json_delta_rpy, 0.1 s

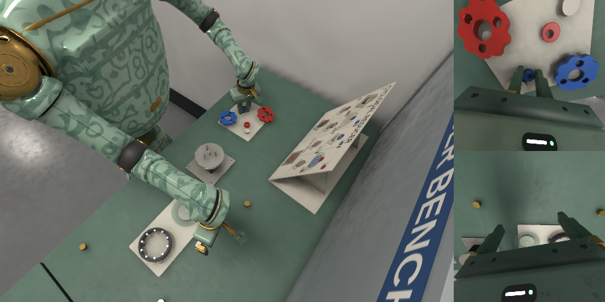R 473 -260 113, 0 0 -100, 0 -100 0, 110. L 353 267 19, 0 0 -100, -72 -69 0, 25. Base. Camera 582 -405 806, -22 49 -84, 91 41 -1

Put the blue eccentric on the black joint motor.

{"left": {"position": {"x": -0.8, "y": -2.7, "z": 10.0}, "rotation": {"roll": 0.0, "pitch": 0.1, "yaw": 2.0}, "grip": 0.15}}
